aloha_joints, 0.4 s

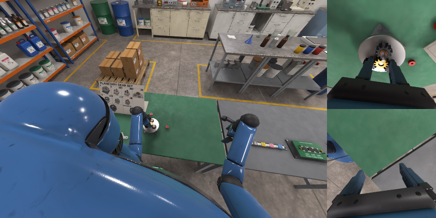R joints -4 21 94 3 -112 97, 561 -170 210, 6 6 -100, 100 -2 6, 94. L joints 35 -4 103 16 -93 -70, 404 368 90, 23 -17 -96, 60 80 0, 42. Torso joints 811. Base. Camera 92 39 907, 50 31 -81, 53 -85 0
[0.610, -0.067, 1.795, 0.278, -1.628, -1.224, 0.45, -0.070, 0.369, 1.643, 0.058, -1.946, 1.686, 1.00, 0.811, 0.000, 0.000, 0.000]

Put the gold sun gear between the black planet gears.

[0.612, -0.067, 1.814, 0.280, -1.645, -1.221, 0.58, -0.070, 0.369, 1.644, 0.058, -1.947, 1.686, 1.00, 0.811, 0.000, 0.000, 0.000]
